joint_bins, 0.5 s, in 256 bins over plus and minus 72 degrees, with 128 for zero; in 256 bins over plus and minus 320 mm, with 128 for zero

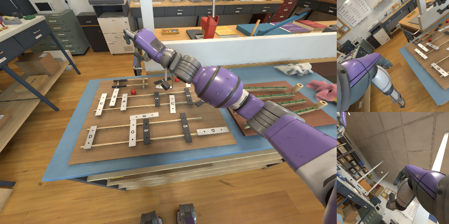R joints 81 30 -55 98 16 0 31, 617 63 234, 65 67 -34, 8 39 92, 16, tips 17 25 106, 17 68 108, 6 44 74, -10 40 66. L joints 126 107 -63 119 96 -84 14, 353 444 262, 0 0 -100, -100 0 0, 96, tips 15 12 123, 21 -106 124, 4 -106 125, -13 -107 122. Torso joints 399. Base. Head -8 52. Camera 171 -11 412, 61 -9 -79, -14 -99 0

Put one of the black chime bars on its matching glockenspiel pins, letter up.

152 107 106 110 179 62 164 40 128 128 128 128 128 128 128 128 128 128 128 128 128 128 128 128 128 128 128 255 128 128 128 128 128 128 128 128 128 128 128 128 128 128 128 128 128 128
